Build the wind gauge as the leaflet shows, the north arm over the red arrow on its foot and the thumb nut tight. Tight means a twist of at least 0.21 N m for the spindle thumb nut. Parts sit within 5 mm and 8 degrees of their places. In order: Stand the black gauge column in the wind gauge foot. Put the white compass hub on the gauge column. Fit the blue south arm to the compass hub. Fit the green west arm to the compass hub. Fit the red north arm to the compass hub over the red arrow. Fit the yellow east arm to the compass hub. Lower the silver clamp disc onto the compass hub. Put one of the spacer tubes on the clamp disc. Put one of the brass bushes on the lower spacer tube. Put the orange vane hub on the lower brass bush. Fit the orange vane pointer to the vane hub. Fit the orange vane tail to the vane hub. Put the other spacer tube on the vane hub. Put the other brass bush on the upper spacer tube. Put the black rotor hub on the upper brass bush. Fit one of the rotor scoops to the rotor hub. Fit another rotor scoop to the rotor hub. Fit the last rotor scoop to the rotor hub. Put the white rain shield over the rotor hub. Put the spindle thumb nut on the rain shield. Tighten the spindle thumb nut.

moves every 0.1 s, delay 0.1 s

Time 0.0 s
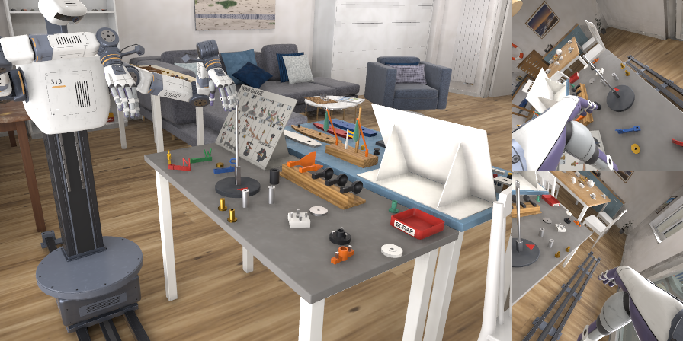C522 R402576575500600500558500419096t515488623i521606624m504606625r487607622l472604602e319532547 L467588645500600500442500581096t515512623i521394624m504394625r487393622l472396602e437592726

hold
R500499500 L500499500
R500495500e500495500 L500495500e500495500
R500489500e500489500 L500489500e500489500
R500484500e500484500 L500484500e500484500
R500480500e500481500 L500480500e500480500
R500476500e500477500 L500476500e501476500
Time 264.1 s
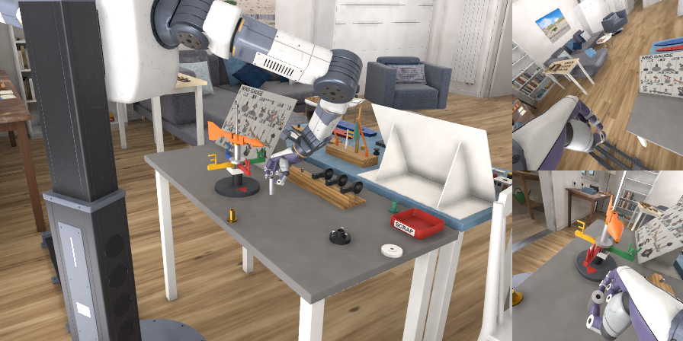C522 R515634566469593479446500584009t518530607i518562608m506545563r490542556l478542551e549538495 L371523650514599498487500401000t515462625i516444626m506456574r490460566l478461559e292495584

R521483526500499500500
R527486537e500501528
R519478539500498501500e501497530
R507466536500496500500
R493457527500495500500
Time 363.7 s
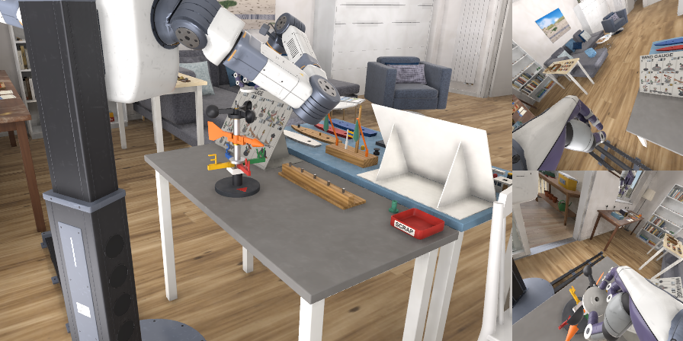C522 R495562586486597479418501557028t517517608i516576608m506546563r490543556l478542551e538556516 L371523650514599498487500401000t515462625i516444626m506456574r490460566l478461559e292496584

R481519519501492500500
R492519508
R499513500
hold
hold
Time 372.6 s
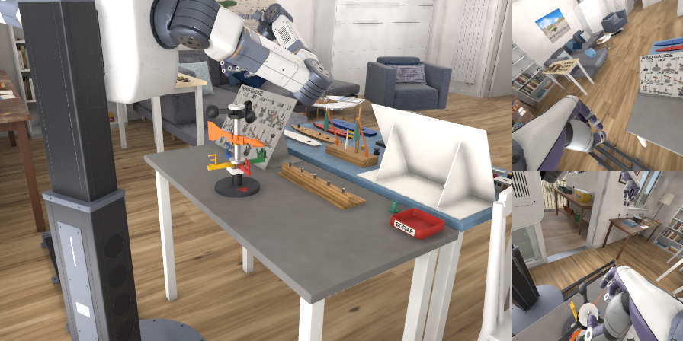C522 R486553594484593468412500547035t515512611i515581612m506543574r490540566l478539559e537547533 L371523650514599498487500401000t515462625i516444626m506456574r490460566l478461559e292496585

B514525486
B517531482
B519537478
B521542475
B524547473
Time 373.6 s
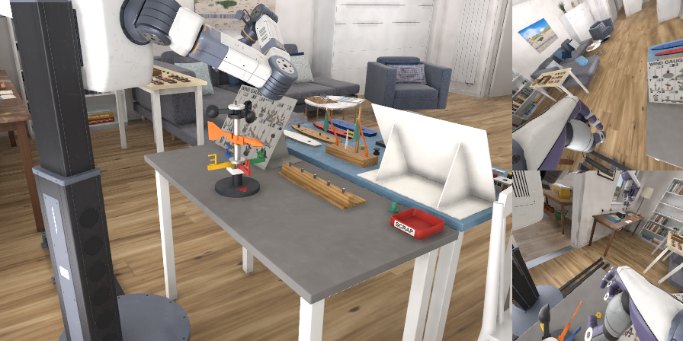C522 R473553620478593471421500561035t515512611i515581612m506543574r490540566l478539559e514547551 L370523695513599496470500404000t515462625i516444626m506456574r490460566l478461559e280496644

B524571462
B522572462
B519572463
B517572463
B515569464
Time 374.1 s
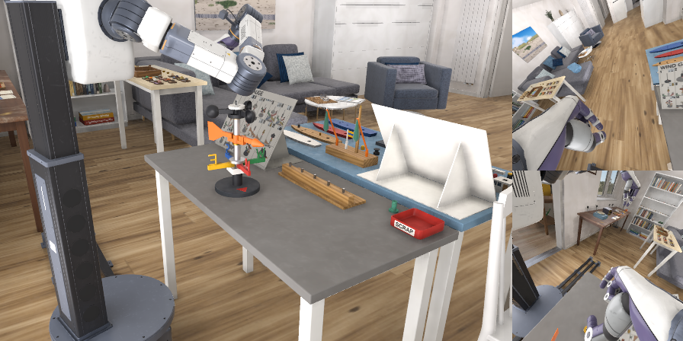C522 R461554641475593474430500571035t515512611i515581612m506543574r490540566l478539559e492547566 L369523728513599494458500409000t515462625i516444626m506456574r490460566l478461559e273496690

B512567465
B510564466
B508560469
B506557471
B504551474
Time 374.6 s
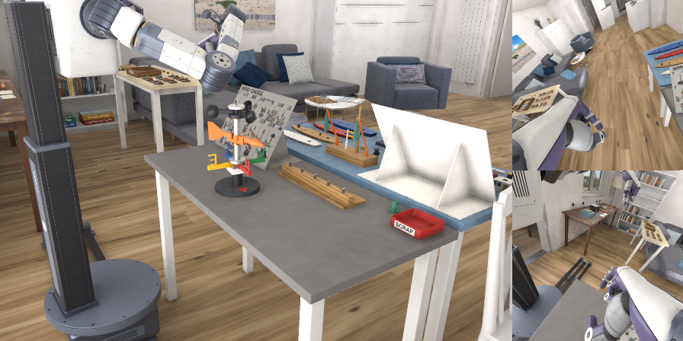C522 R449554658472593478439501579035t515512611i515581612m506543574r490540566l478539559e470547580 L368523756512599492447500415000t515462625i516444626m506456574r490460566l478461559e268496730

B503546476
B502539480
B501532483
B500525487
B500518491
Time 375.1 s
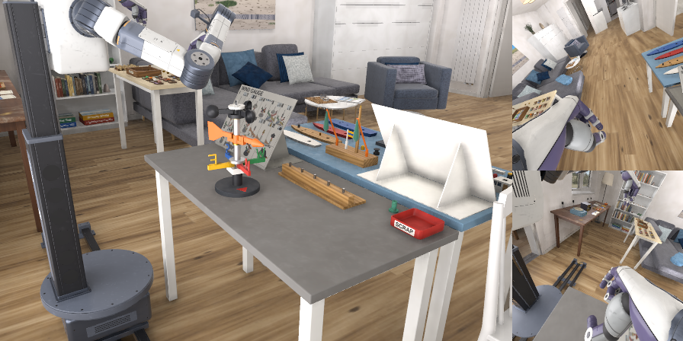C522 R439554669470593480446501584035t515512611i515581612m506543574r490540566l478539559e454547589 L367523774511599491440500420000t515462625i516444626m506456574r490460566l478461559e265496755

B500511494
hold
hold
hold
hold
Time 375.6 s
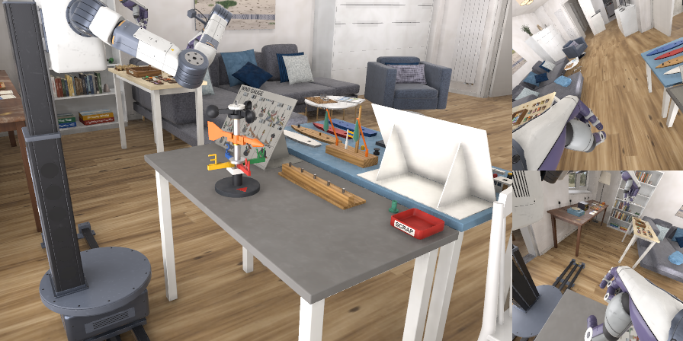C522 R437554671470593481447501585035t515512611i515581612m506543574r490540566l478539559e451547591 L367523777511599491438500421000t515462625i516444626m506456574r490460566l478461559e265496761

hold
hold
hold
hold
hold
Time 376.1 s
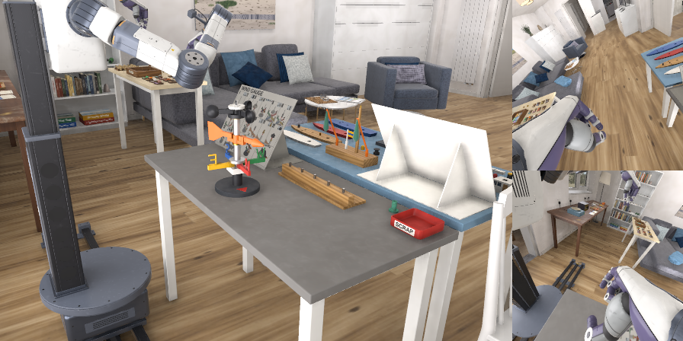C522 R437554671470593481447501585035t515512611i515581612m506543574r490540566l478539559e451547591 L367523777511599491438500421000t515462625i516444626m506456574r490460566l478461559e265496761

hold
R505514496501508498500
R510529491502517496500
R515542484502525495500
R517548482502529494500
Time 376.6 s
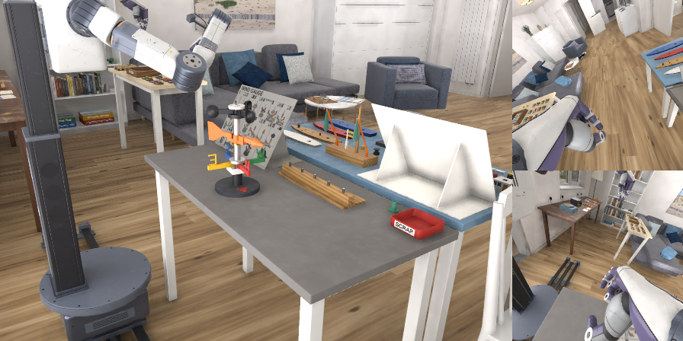C522 R439559669470594485457501590035t515512611i515581612m506543574r490540566l478539559e448550585 L367523777511599491438500421000t515462625i516444626m506456574r490460566l478461559e265496761

R519552482502531493500
R519552483501531492500
R520553484500532492500
R519553485499532492500
R519554484499532492500
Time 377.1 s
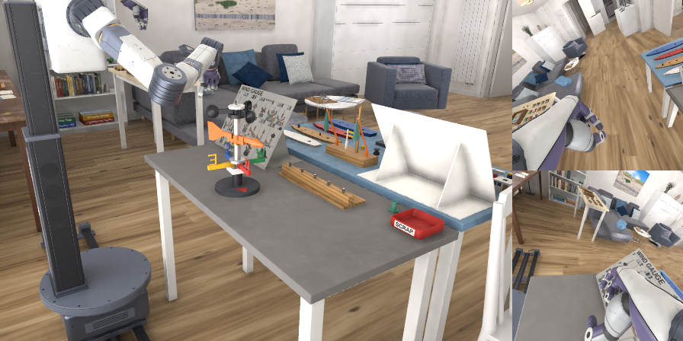C522 R449585661478598501509501600035t515512611i515581612m506543574r490540566l478539559e436555560 L367523777511599491438500421000t515462625i516444626m506456574r490460566l478461559e265496761

R519554483498532492500
R518554484497532492500
R518555485496532493500
R518552486495531494500
R518548487495529494500
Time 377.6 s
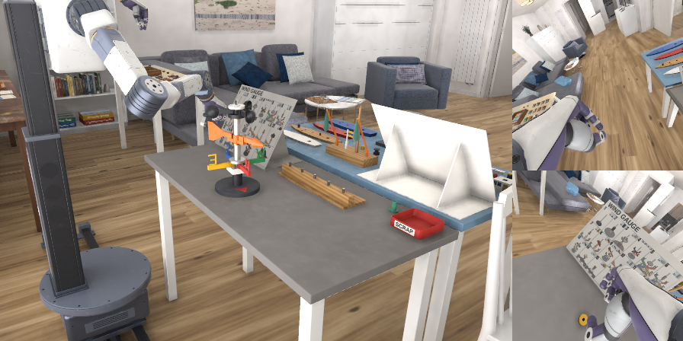C522 R459612653492600505561501579035t515512611i515581612m506543574r490540566l478539559e422564553 L367523777511599491438500421000t515462625i516444626m506456574r490460566l478461559e265496761

R514537490496523495500
R509524494497515497500
R504512497498508499500
hold
hold
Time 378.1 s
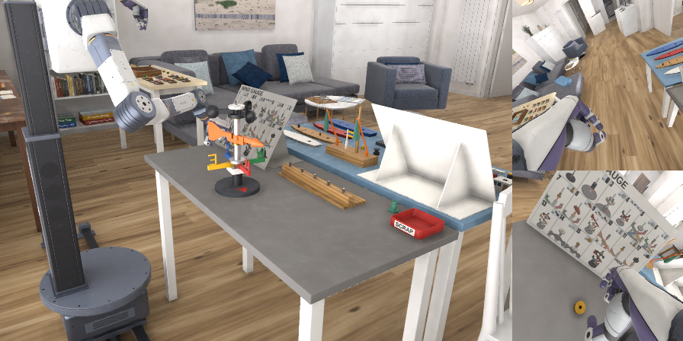C522 R465629649499600501584500554035t515512611i515581612m506543574r490540566l478539559e412574558 L367523777511599491438500421000t515462625i516444626m506456574r490460566l478461559e265496761

hold
Rt500500501i500501501m500500501
Rt501496507i501507508m500501512
Rt501488511i503516512m499514534
Rt500481511i506520510m499537546
Rt498481505i506512504m501557536
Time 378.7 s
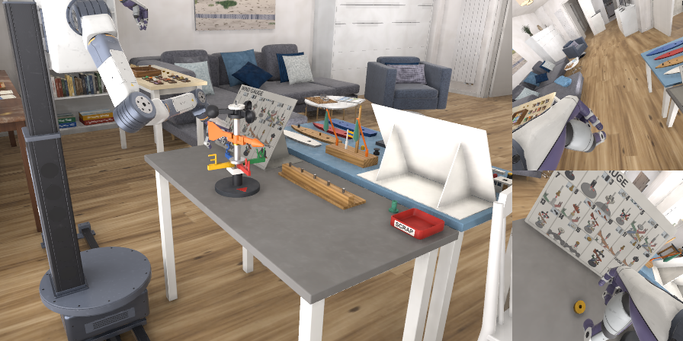C522 R465629648499600500584500554053t516504620i517595623m505549599r490540566l478539559e412575558 L367523777511599491438500421000t515462625i516444626m506456574r490460566l478461559e265496761

Rt502488501i506504501m501548516
Rt500495499i503503499m501527502
Ri502503499m500510499
hold
R501504500t499516502i500486501m500489500
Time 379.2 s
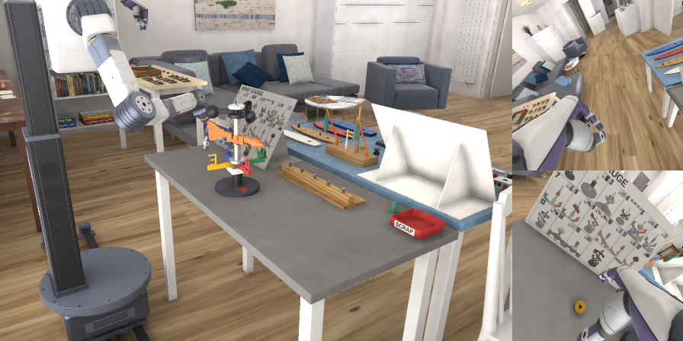C522 R465629648499600500584500554096t516488623i523605624m506605625r490540566l478539559e412575559 L367523777511599491438500421000t515462625i516444626m506456574r490460566l478461559e265496761

R501513500t499518501i500484501
R501521500t499516501i500486501m500488500
R500525500t500512500i500488500m500488500
R500525500t500512500i500488500m500488500
R501526500t500506500i500490500m500488500
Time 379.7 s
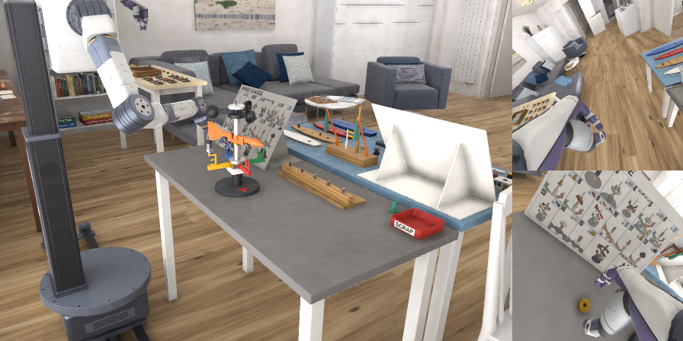C522 R466637648499600500584501554061t515510624i523584626m506588625r490540566l478539559e410576560 L367523777511599491438500421000t515462625i516444626m506456574r490460566l478461559e265496761

R501523500t500504500m500495500
R500520500t500503500m500495500
R499514500t501500500i500499500m500499500
Rt500506499i500495499m500495499r500500499l500500499
R500502500t500502500i500498500m500498500r500500501l501500500
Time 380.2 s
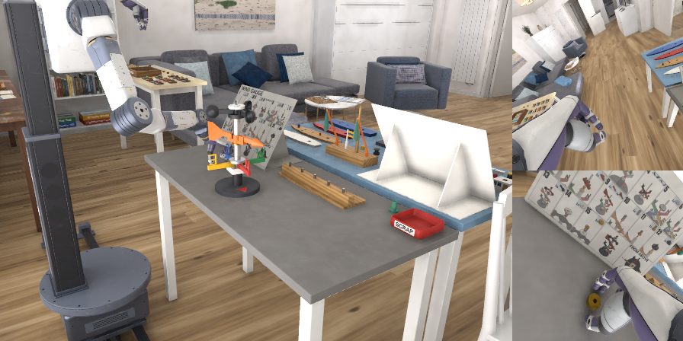C522 R466647648499600500584500554047t515516624i523577626m506578625r490540566l478539559e408579563 L367523777511599491438500421000t515462625i516444626m506456574r490460566l478461559e265496761

Rt500509499i500496499m500495499r500500499l501501499
Rt500498500i500503500m501500500r500500501l500500501
Rt500502500i500496500m500496500
Rt500503501m500496501
Rt500504500
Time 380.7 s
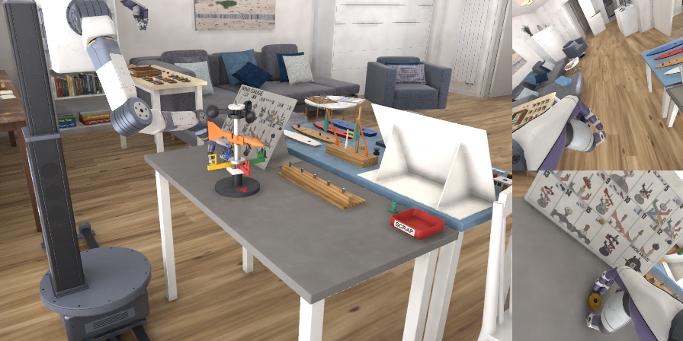C522 R466647648499600500584500554038t515520624i524573625m506573625r490540566l478539560e408579563 L367523777511599491438500421000t515462625i516444626m506456574r490460566l478461559e265496761

R500500500499500500500t500504500i500496500m500495500
Rt500504500i500496500m500495500
Ri500496500m500495500
Rt500504500i500496500m500495500
Rt500499500i500496500m500495500
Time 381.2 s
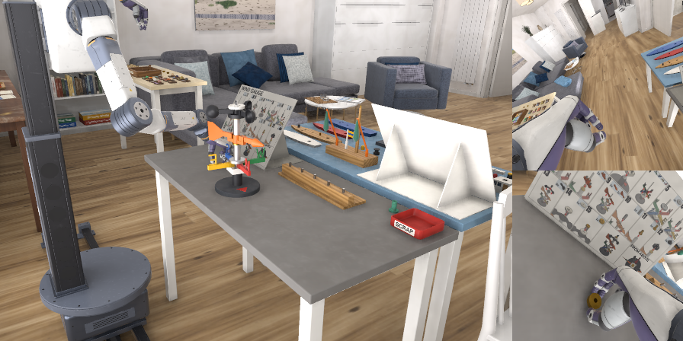C522 R466647648499600499584501554025t515526624i524567625m506566626r490540566l478539560e408579564 L367523777511599491438500421000t515462625i516444626m506456574r490460566l478461559e265496761

Rt500501500i501500500m500499500
Rt500507499i500498500m500498499r500500499l501500499
R500500500t501513497i499497499m500497498r500500497l501500497
Rt501516496i499494498m500494497
Rt501514496i499493498r500500497l501500497
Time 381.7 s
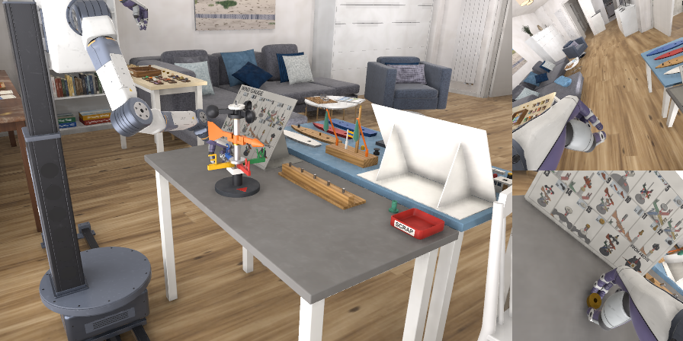C522 R466647648499600499584501554022t515528624i524566626m506564625r490540564l479539558e408579564 L367523777511599491438500421000t515462625i516444626m506456574r490460566l478461559e265496761

Rt501514496i499491497m500492497r500500497l501500497
R500495500i499491498
R500487500r500500497l500500498
R500480500r500500497l500500498
R500480500
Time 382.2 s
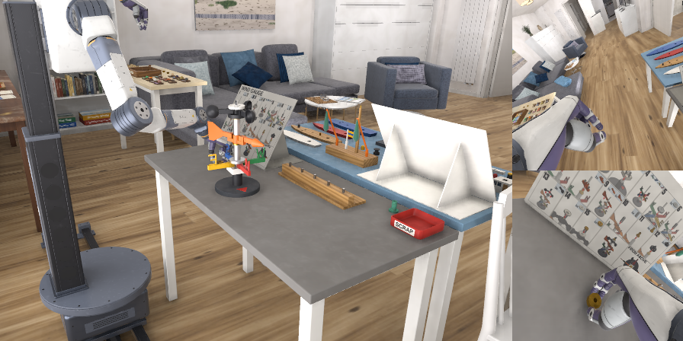C522 R466644648499600499584501554021t516528624i524565625m506564625r491540560l479539554e408579563 L367523777511599491438500421000t515462625i516444626m506456574r490460566l478461559e265496761

R500484500i498492498r499501498l500501498
R500492500
hold
Rr500501498l500501499
hold
R500498500
